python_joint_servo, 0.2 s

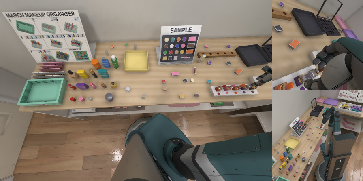R joints 3 19 101 20 0, 659 -16 124, 5 -1 -100, 100 -5 5, 37, tips 15 21 124, 21 73 125, 4 73 125. Torso joints 480. Base. Head 52 69. Camera -25 217 606, 23 28 -93, 78 -62 0
arm.servo_j([0.052, 0.340, 1.756, 0.345, -0.005])
arm.gripper.move(0.037)
arm.move_thumb(0.015, 0.021, 0.124)
arm.move_index(0.021, 0.073, 0.125)
arm.move_middle(0.004, 0.073, 0.125)
torso.move(0.480)
base.move(0.000, 0.000, 0.000)
head.move(0.900, 1.200)

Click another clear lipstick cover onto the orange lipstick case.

arm.servo_j([0.014, 0.283, 1.823, 0.347, -0.010])
arm.move_thumb(0.015, 0.020, 0.124)
arm.move_index(0.022, 0.072, 0.125)
